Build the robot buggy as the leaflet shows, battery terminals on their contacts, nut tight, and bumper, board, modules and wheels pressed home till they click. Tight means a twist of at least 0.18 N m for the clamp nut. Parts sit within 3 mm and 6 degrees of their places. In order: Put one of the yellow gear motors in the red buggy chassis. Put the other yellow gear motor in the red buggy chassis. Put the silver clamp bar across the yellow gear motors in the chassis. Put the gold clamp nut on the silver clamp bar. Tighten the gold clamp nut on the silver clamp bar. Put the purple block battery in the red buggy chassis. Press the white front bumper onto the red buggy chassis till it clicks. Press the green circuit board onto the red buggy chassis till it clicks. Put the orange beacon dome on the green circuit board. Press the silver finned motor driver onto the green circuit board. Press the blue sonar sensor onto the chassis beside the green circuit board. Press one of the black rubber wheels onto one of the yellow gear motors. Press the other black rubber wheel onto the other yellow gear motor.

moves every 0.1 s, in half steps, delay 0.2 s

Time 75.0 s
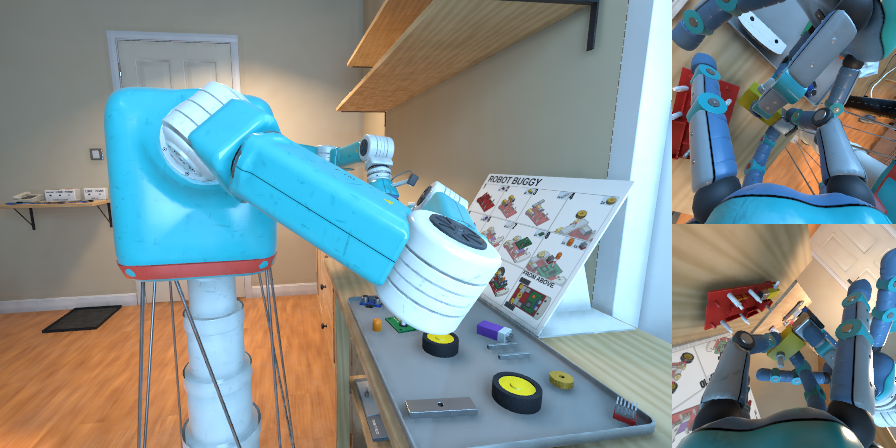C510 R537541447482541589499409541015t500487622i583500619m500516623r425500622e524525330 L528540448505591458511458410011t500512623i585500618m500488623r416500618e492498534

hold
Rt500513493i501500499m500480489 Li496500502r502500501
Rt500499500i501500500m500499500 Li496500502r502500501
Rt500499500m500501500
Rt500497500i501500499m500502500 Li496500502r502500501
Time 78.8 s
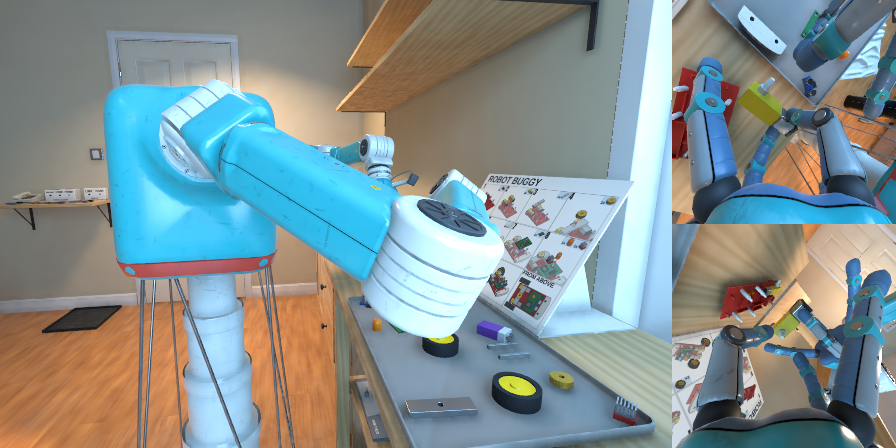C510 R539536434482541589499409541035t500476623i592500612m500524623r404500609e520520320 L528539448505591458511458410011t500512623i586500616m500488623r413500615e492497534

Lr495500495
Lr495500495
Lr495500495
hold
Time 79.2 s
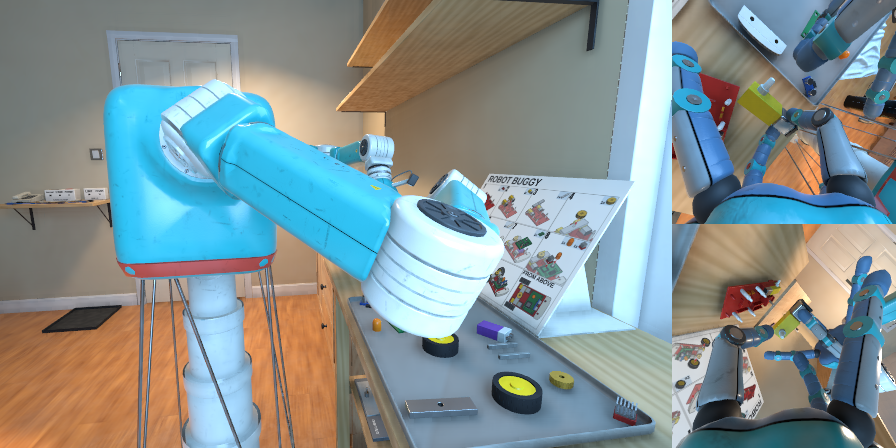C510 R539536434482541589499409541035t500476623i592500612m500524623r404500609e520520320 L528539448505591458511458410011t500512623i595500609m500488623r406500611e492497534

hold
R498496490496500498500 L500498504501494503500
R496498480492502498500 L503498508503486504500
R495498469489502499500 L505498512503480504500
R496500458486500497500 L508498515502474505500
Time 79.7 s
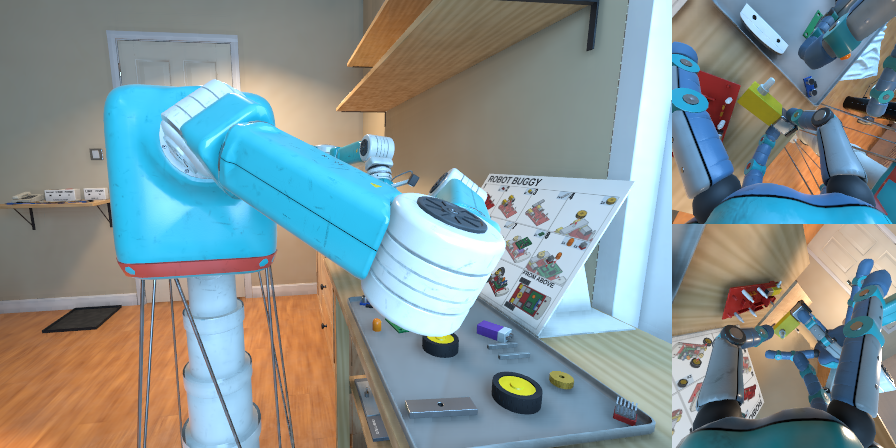C510 R538536432483544588498410544035t500476623i592500612m500524623r404500609e520518318 L529540449505591459516459410011t500512623i595500609m500488623r404500609e492497535

R496500449482500496500 L509500518504470506500
R495498446482500496500 L510502520505466507500
R493498445481500497500 L510500520505466507500
R493500445479500497500 L512500521505466507500
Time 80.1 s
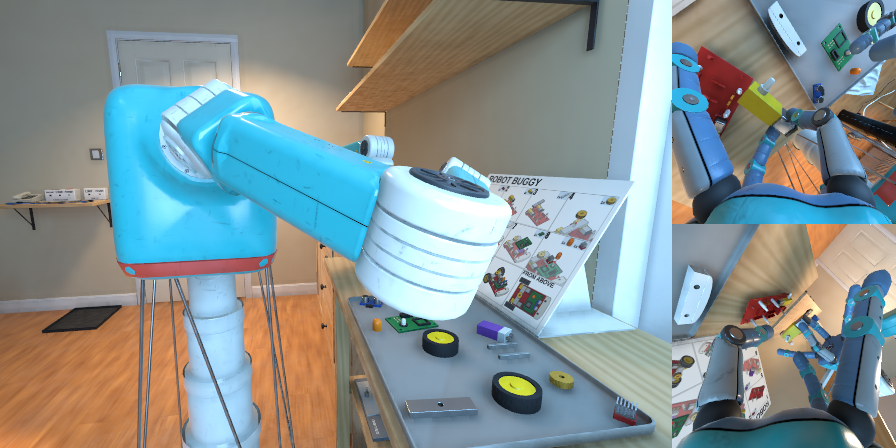C510 R538537421485555582497416555035t500476623i592500612m500524623r404500609e517511311 L531541453510593463538462415011t500512623i595500609m500488623r404500609e491496536

R495500446479500497500 L512500521505466509500
R495500446479500497500 L509500522505466509500
R495500446479502497500 L507498521504466506500
R494500444480502495500 L510498520504466506500
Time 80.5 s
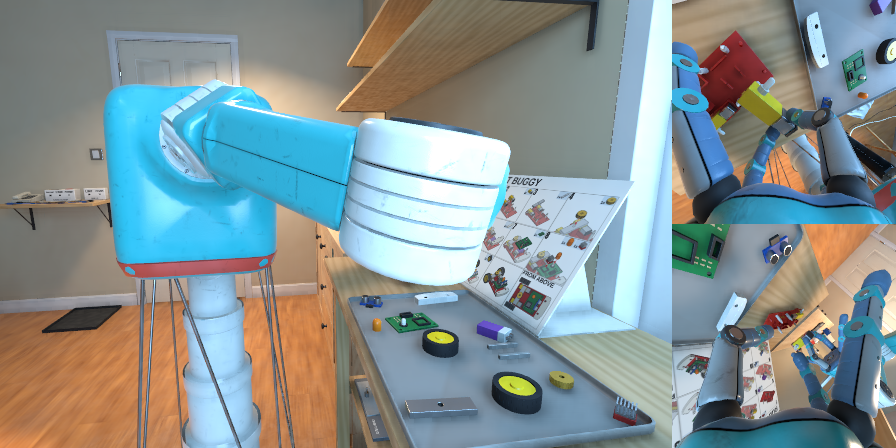C510 R536538409486567573495426567035t500476623i592500612m500524623r404500609e513503304 L534542458513595470561469427011t500512623i595500609m500488623r404500609e491495537

R494500444480500495500 L510500520505464507500
R495500446481500497500 L510500520505466507500
R498502445481500497500 L509500522505466507500
R498502445479500497500 L509502522505466509500
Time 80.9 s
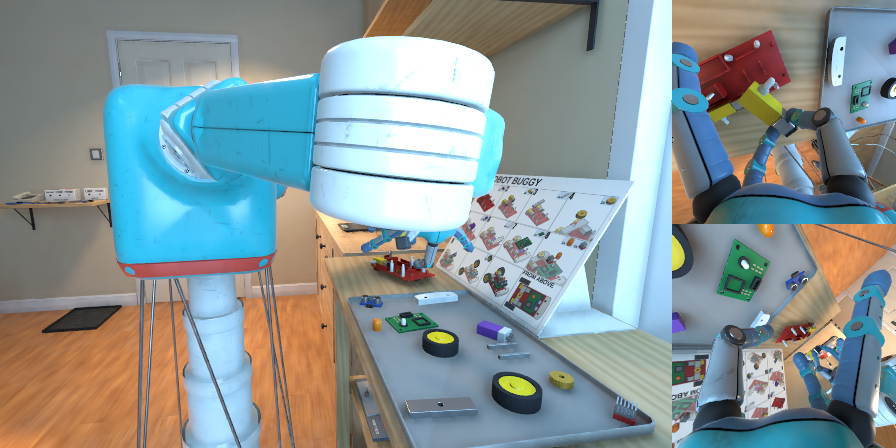C510 R535539397489578562494437578035t500476623i592500612m500524623r404500609e509494299 L537542463515596477580475445011t500512623i595500609m500488623r404500609e491493537

R495506446479500497500 L512502521505466509500
R496512449479500497500 L512500521505464507500
R496514449479500497500 L510502520505464507500
R494514448482502496500 L511504519504466506500
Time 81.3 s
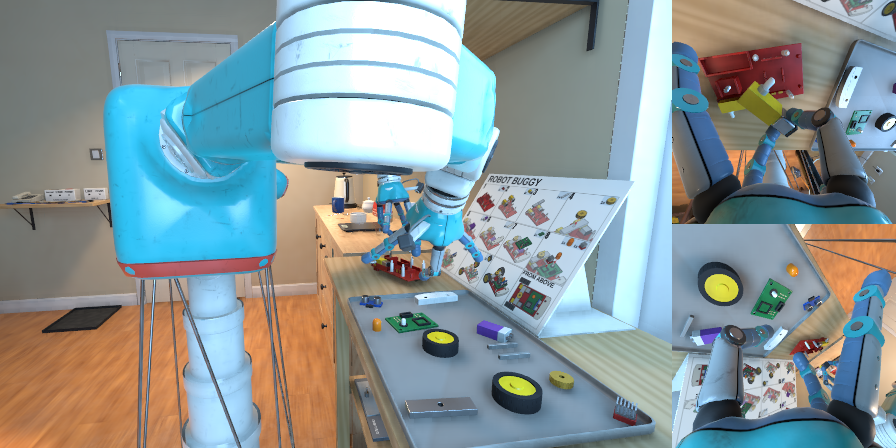C510 R535541384491587549493450586035t500476623i592500612m500524623r404500609e504487296 L539543468514598484593482468011t500512623i595500609m500488623r404500608e491493536

R492516447482502496500 L511506519505468507500
R492516447481500497500 L510506520505466507500
R494516448481500497500 L512508521505466509500
R496516449479500497500 L512510521505466509500
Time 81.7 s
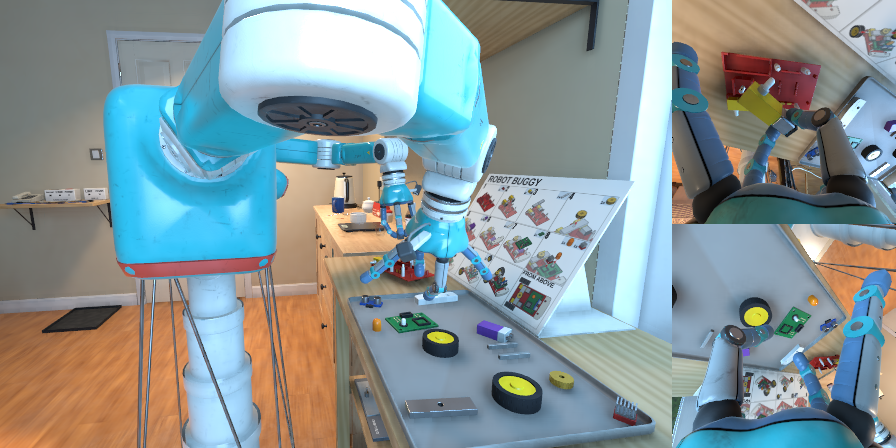C510 R533546373493593537493463593035t500476623i592500612m500524623r404500609e499481293 L542545473511599491599488493011t500512623i595500609m500488623r404500608e492493535

R497518447479502497500 L510510520505466507500
R499516448482502496500 L510508520505466507500
R498514450482500496500 L510508520504466506500
R496514449481500497500 L510508520504466506500
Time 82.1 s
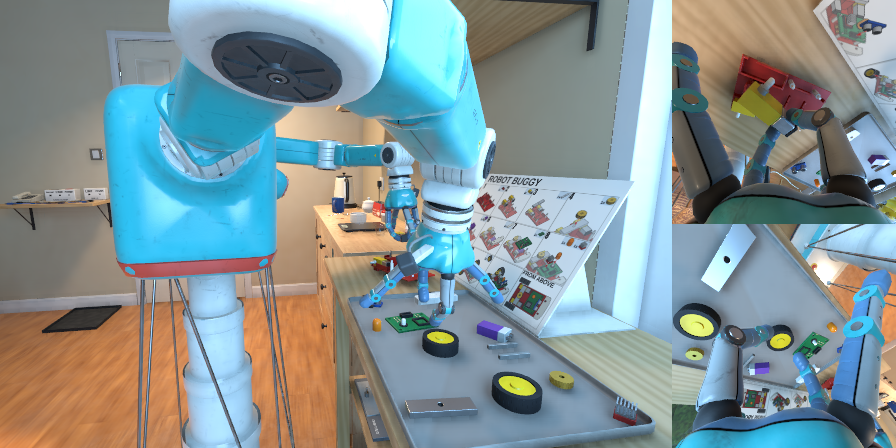C510 R533550361496597523493477597035t500476623i592500612m500524623r404500609e495477292 L545548478507600497598494519011t500512623i595500609m500488623r403500608e493493533

R496514449481500497500 L512510521505466507500
R496514449481502497500 L510512520505466507500
R498512454482502496500 L505522513502478505500
R499510462487500496500 L500534504501492503500
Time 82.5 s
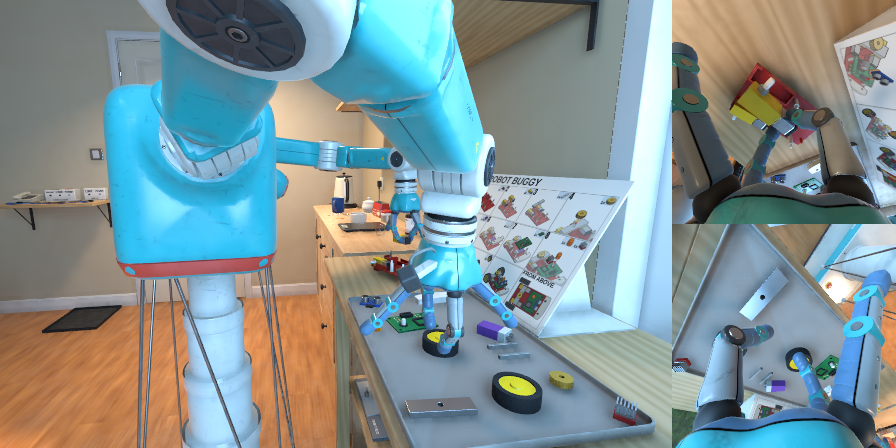C510 R532554349498600509493491599035t500476623i592500612m500524623r404500609e493474291 L547551482501600502590498544011t500512623i595500609m500488623r403500608e494494531

R498508472490500497500 L497532501
R498504481494500499500 L498522499
R497500492 L500508500
R499496497498500499500
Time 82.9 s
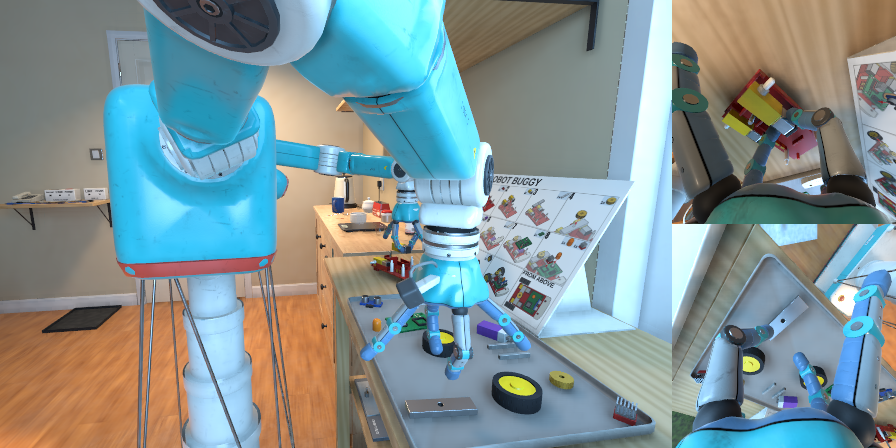C510 R532557343499600501493499600035t500476623i592500612m500524623r404500609e491472291 L547559483500600502588499547011t500512623i595500609m500488623r403500608e494498530

R498496499 L498496499
hold
hold
hold
hold
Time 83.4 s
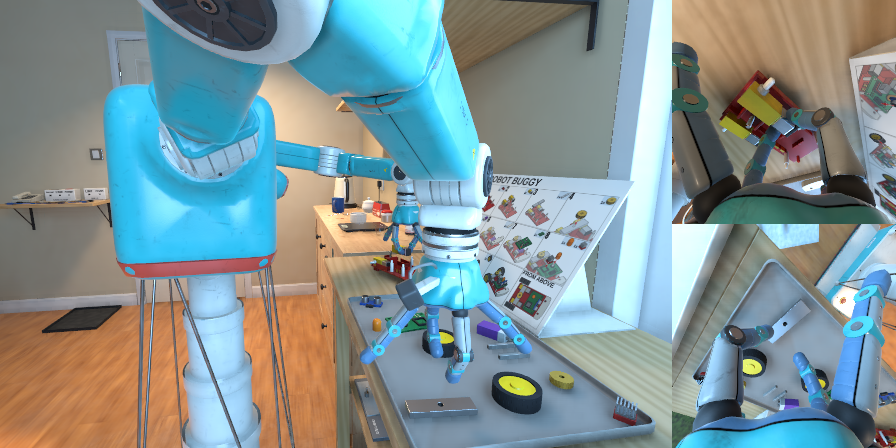C510 R532557342500600500493500600035t500476623i592500612m500524623r404500609e491472291 L547559483500600502588499547011t500512623i595500609m500488623r403500608e494498530

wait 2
L498498499
L498500499
L498504499
L499506497
L499506497
L498508499
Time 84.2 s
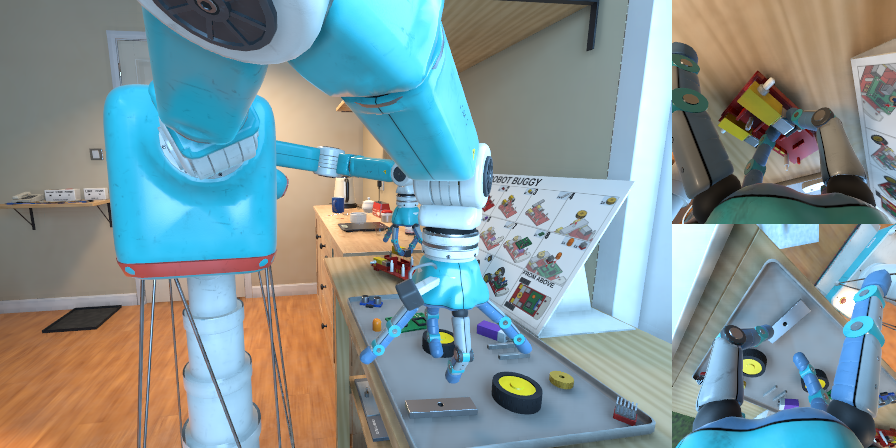C510 R532557342500600500493500600035t500476623i592500612m500524623r404500609e491472291 L547560483500600502588499547011t500512623i595500609m500488623r403500608e494499530

L498506499
L498504499
L498502499
hold
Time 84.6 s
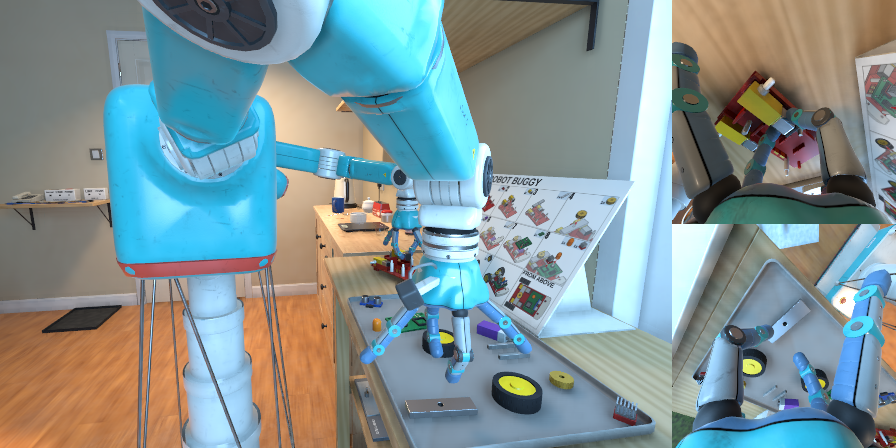C510 R532557342500600500493500600035t500476623i592500612m500524623r404500609e491472291 L547562483500600502588499547011t500512623i595500609m500488623r403500608e494500529

hold
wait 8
L500500500
L498502499
L498502499
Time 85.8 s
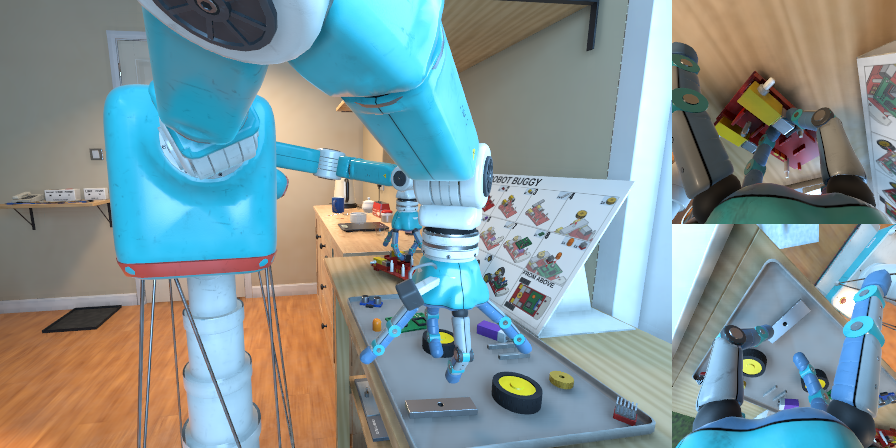C510 R532557342500600500493500600035t500476623i592500612m500524623r404500609e491472291 L547563483500600502588499547011t500512623i595500609m500488623r403500607e494500529

L498502499
L498502499
L500500500
hold
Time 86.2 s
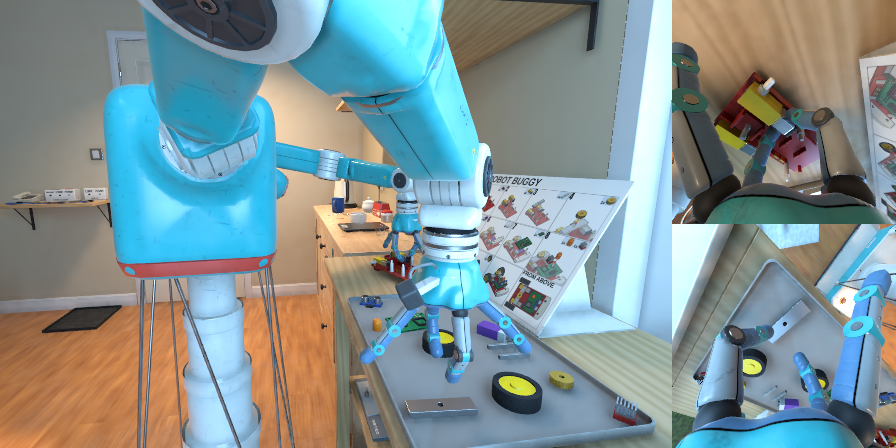C510 R532557342500600500493500600035t500476623i592500612m500524623r404500609e491472291 L547564483500600502588499547011t500512623i595500609m500488623r403500607e494501529

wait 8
L498496499
hold
hold
Lt500488492m500523485r497500497
Lt500509498m500493500
Lt500509497
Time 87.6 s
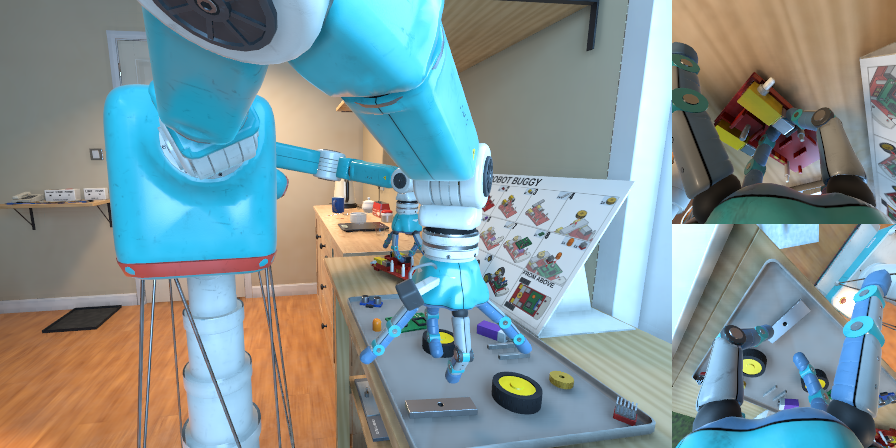C510 R532557342500600500493500600035t500476623i592500612m500524623r404500609e491472291 L547564483500600502588499547012t500513623i595500609m500488623r402500607e494501529

Lt500509497m500493500r499500499
Lt500510499m500493499
Lt500504502m500493500
Lt500500503
